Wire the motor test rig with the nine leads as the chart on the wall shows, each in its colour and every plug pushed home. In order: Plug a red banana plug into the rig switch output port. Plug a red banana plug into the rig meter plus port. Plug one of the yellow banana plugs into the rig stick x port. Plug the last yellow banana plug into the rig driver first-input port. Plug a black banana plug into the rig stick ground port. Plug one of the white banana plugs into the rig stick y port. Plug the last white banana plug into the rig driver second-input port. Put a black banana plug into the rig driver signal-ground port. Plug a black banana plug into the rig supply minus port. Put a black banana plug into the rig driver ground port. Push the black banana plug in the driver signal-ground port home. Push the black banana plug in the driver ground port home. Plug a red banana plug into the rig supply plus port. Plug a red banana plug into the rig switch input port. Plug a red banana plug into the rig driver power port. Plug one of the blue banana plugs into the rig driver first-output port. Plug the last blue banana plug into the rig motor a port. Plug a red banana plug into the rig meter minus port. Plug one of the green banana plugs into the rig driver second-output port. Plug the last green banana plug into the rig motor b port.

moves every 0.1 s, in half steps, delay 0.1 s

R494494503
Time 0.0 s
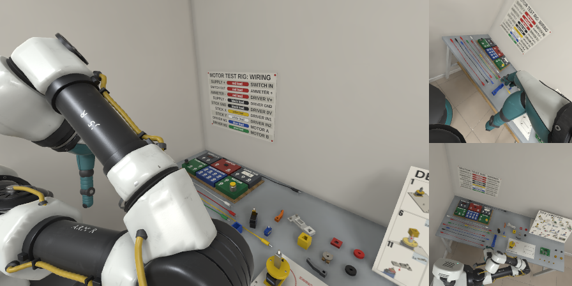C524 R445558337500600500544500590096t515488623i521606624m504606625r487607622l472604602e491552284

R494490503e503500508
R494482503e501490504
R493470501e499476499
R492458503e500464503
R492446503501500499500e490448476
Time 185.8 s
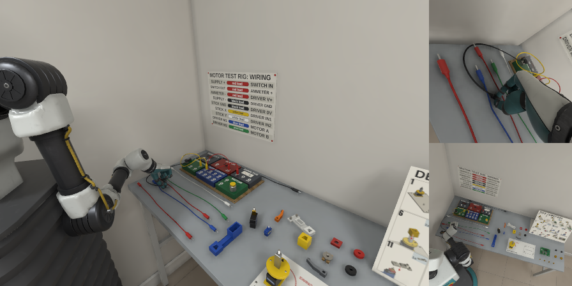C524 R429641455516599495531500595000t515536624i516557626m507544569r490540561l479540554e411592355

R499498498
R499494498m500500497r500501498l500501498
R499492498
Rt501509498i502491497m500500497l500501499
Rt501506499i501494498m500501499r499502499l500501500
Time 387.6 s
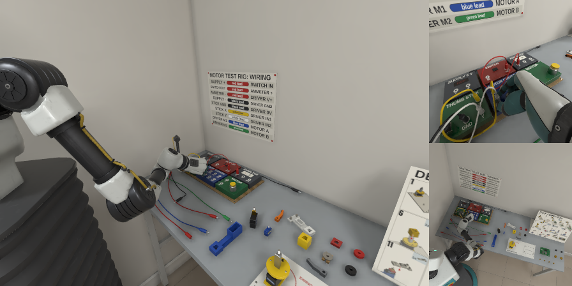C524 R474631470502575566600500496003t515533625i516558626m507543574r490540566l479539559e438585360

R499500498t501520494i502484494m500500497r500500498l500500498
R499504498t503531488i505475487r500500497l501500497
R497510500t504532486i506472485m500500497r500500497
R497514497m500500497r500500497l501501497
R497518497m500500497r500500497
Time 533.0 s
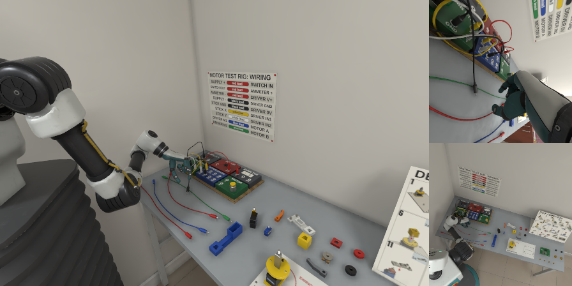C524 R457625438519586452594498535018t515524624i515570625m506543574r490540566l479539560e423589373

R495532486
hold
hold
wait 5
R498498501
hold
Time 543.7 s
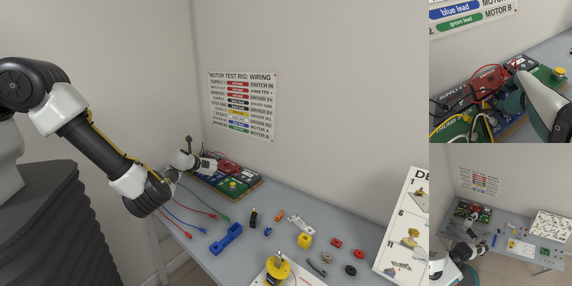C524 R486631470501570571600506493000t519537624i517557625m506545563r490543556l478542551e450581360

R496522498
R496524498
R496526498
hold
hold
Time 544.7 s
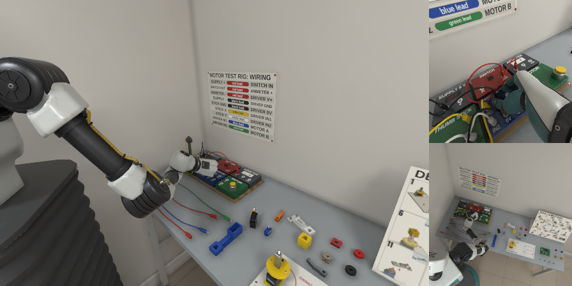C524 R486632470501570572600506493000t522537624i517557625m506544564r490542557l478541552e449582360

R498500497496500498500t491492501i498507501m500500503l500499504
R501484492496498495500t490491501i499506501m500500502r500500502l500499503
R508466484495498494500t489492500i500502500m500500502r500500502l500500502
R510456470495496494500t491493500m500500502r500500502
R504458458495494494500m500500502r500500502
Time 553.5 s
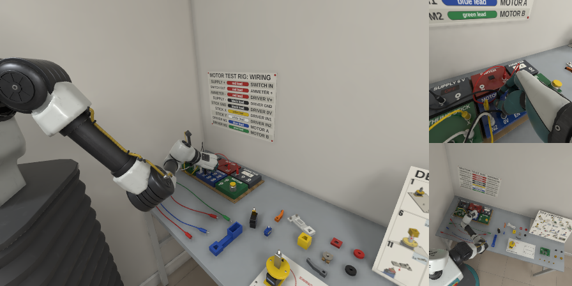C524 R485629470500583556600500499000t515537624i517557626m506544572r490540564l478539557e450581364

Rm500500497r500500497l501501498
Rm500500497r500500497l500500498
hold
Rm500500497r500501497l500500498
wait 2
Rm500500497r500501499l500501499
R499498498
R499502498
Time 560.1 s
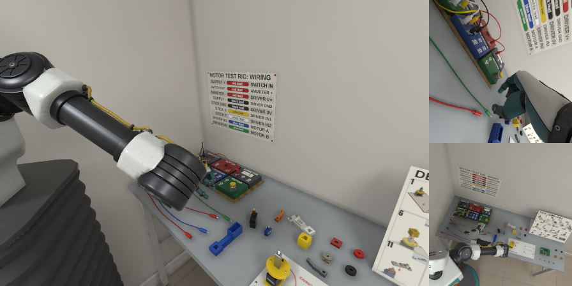C524 R486623410544588482559487580017t515524625i515569626m507544574r490540566l479539559e476551330

R495536466478484497500
R498540474487492502500
R498528487
hold
R497500502
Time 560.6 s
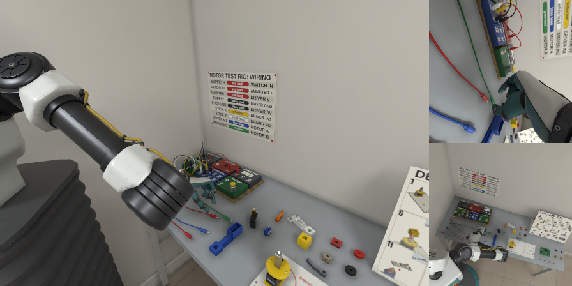C524 R486631403548584473549500587017t515524625i515569626m507544574r490540566l479539559e470556324

hold
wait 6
R498498504
hold
R497498502
hold
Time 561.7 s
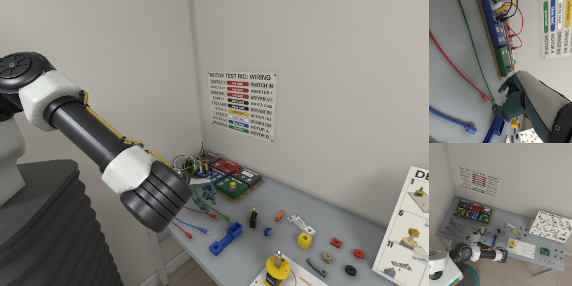C524 R486632403548584473549499587017t515524625i515569626m507544574r490540566l479539559e470556324

hold
R498516501491500487500t500506500i500494500
R500536503483500473500
R494548502480500465500t500506500i500494500
R494544502481500467500t500505500i500494500
R496534501487500479500t500504500i500494500
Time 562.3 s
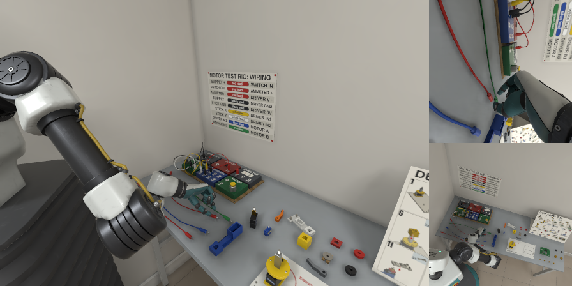C524 R486638403561571465549500587008t515530625i516563626m507544574r490540566l479539559e455571324

R498528501t500505500i501493500
R498518501t500505500i501493500
R498512501500500500500t500505500i501493500
Rt501504498i501496498
Rt502509497i501492497m500500497r500500497l500500498
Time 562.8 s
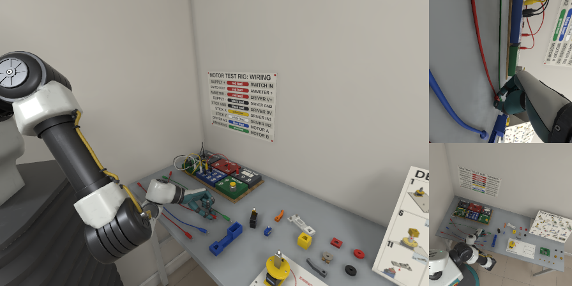C524 R486642403566565463549500587001t514534625i516556627m507544574r490540566l479539559e446578327

R499504498l501500497
R499500498t502509498i502489497m500500497r500500497
Rm500500497r500500497l501501498
Rm500500497l500500498
Rm500500497r500500497l500500498
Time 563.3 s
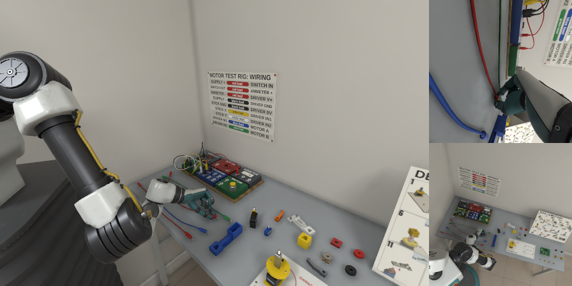C524 R486642403566566463549500587000t514535625i516556626m507544569r490540562l479540556e447578327

Rm500500497r500501497l500500498
hold
R499486498500500497500m500501498l500501498
R499458498502500493500
R497424500507502485500t502508498i501491497r500501499l500501499
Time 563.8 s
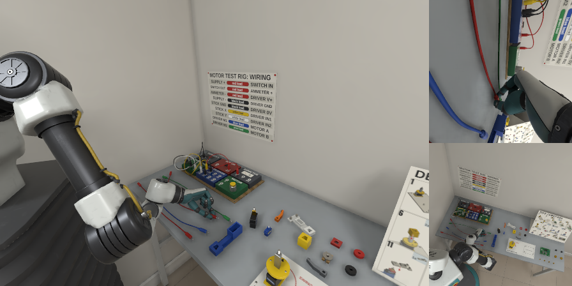C524 R486641403566565463549500587000t515535625i516556626m507544565r490541558l478540553e447577327

R494398502512506479500t502506499i501494498r500501500
R490384503514508475500t502507498m500499501r500501501l501500501
R484378505518508474500t501508498i501493498r500500501
R480378507518508474500t501509497i501492497
R476380508521510475500i501490497
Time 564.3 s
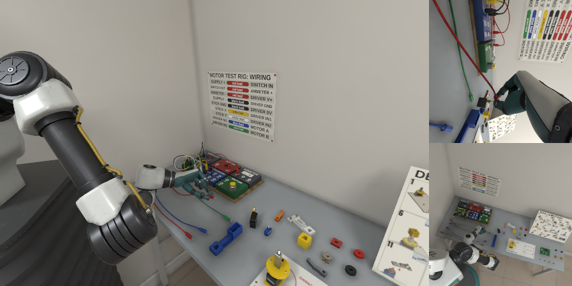C524 R484613403576556467552478583000t516535625i516556626m507544566r490542559l479541553e451573323

R473382510522510476500t501509497m500501499r500500499l500500499
R469382512523508478500r500501499
R469382512522508479500
R468382511525508479500r500501499
R468380511526506481500
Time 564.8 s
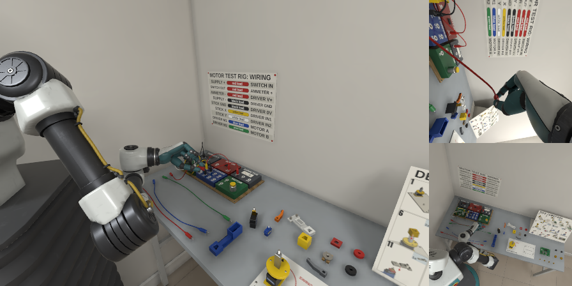C524 R478584406583548471551454573000t516535625i516556626m507545565r490543558l479541552e450575327

R468380511527506483500
R469380512527506483500
R471382511529506481500
R473382510529504481500
R476382508529504481500
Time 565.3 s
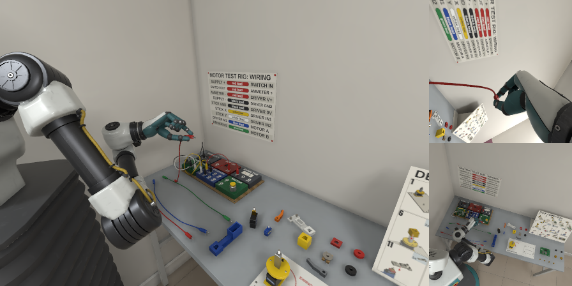C524 R473558408588542478547434559000t516535625i516556626m507545565r490543558l479541552e449579336

R480380507529502481500
R485380506530504480500t500508498
R489418505526502488500t500507498i501492497r500499500
R492488506519500506500m500499501r500499501l500500501
R492552509512496523500t501506499i501494498m500499502r500499502l500500502
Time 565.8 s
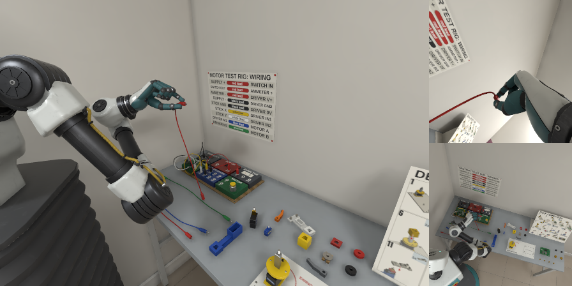C524 R470534409592536484539417540001t515534625i516555626m507545565r490542558l479541552e452580353

R488578511510492535500
R483580517510488537500t502508498
R479574525510486537500
R475568533512486536500
R470560540514484537500
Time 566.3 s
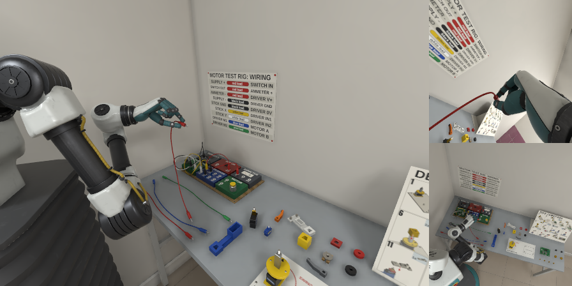C524 R466553414579561496558427537000t515535625i516556626m507544567r490542560l478541554e439586348

R473544535511486529500
R483520520
R493504508
R497498502501500502500
hold
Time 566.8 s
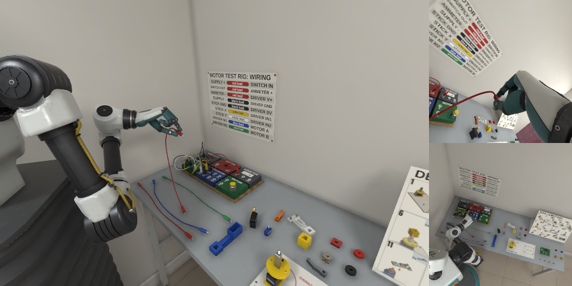C524 R462561420569573505566435537000t515535625i516556626m507544567r490542560l478541554e430589347

R497496500
hold
R492504506501498504500
R482522523506492515500
R472544543510486527500
R467558556514484532500
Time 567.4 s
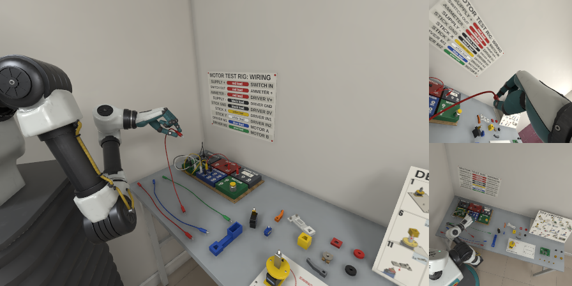C524 R461563421565576508568437537000t515535625i516556626m507544567r490542560l478541554e428590347

R470562567515484534500
R479564580515486531500
R494560589516488528500
R514554597517490523500t501508498i502492498
R531546599516492518500i502491497
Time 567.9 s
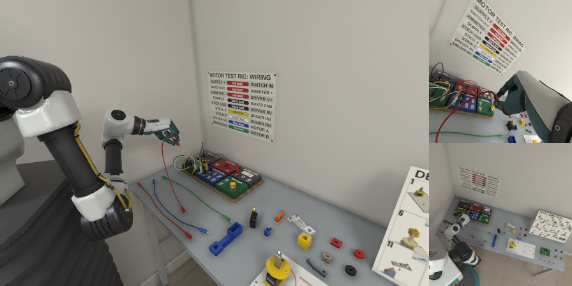C524 R455579439541588525578452539000t515535625i516556626m507544567r490542560l478541554e427590350

R542540601516494518500t501509497i502490496m500500499r500500499l500500499
R546536603517496520500m500501498
R549534603517494523500i501491497r499501498l500500498
R550532602518494524500
R549532600517494527500
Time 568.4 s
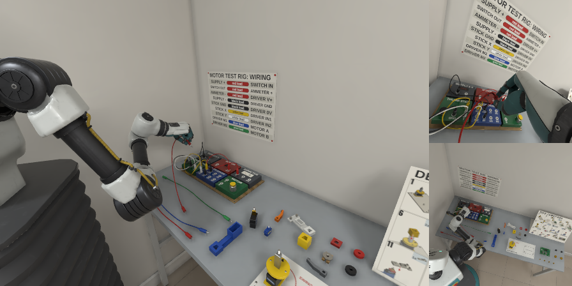C524 R465590464525589538584461538000t515535625i517555626m507545565r490542559l478541553e444584361

R551534599520494530500
R549536598519492533500
R550540595520492535500
R544550584520494535500
R538566569519496536500
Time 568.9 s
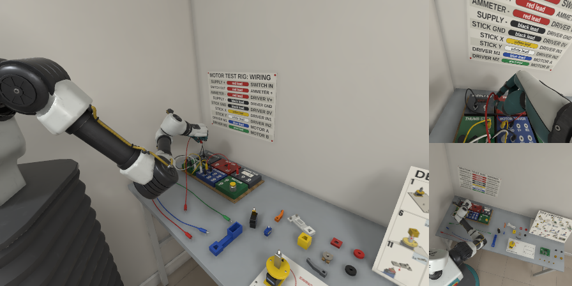C524 R476600489499585552590478538000t515535625i517556626m507545565r490542558l478541552e452577374

R527582547516496535500
R517590530512496531500
R507582510507498520500
R500558500502500509500
R496530495t502508498i500492497m500500499l501501500
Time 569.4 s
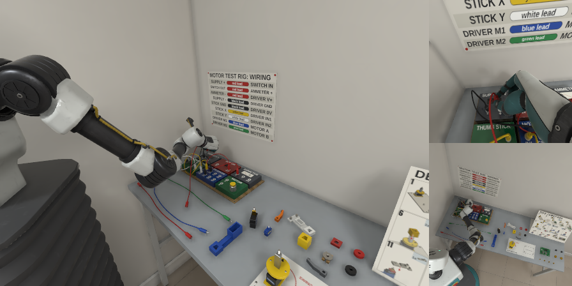C524 R482619500476575561592498539000t515535625i517556626m507545565r490542558l478541552e449576383

Rt500506499i500493498m500499500l501500501
R499498498500500500500m500499502r500499501
Rr500499502l500499502
R499496498t501507498i501493498
Rm500500501
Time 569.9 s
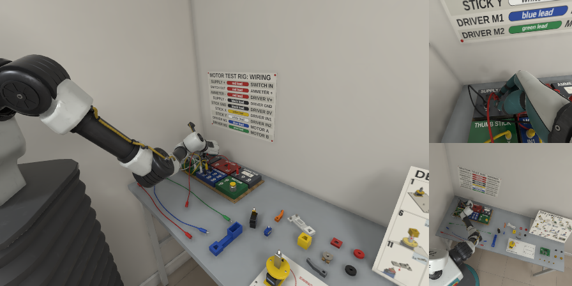C524 R482624500475575561592500539000t514534625i516556626m507544566r490542559l478540553e447577384

hold
hold
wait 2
R499496496
hold
hold
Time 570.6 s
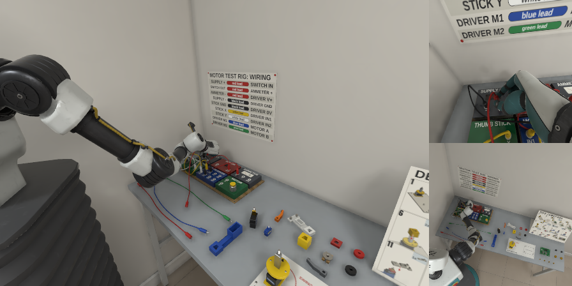C524 R482624500475575561592500539000t514535625i516556626m507544567r490541560l478540554e447577384

hold
R499504498
R502512499503500500500
R500516497
R500514497
R499510498
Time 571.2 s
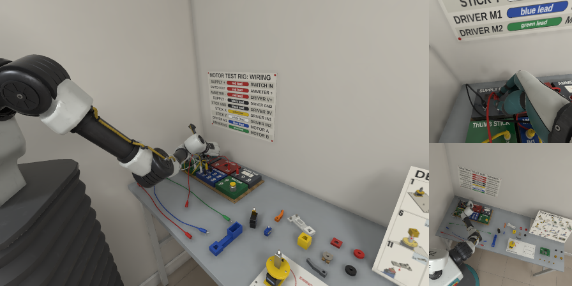C524 R483626500474575562592500539000t514535625i516556626m507544567r490541560l478540554e447577384

R497508500
R497506500
R498506497
R499502498
hold
